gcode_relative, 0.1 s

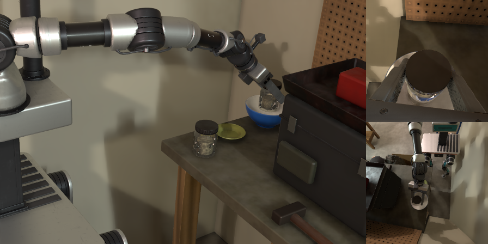R 126 860 105, 9 70 -71, 99 -12 0, 64. Camera 1368 -446 931, -70 53 -47, 57 82 7

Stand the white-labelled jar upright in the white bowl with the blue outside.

G91 G1 X0.2 Y0.0 Z-9.2 A0.2 B0.1 C0.0 S54.4
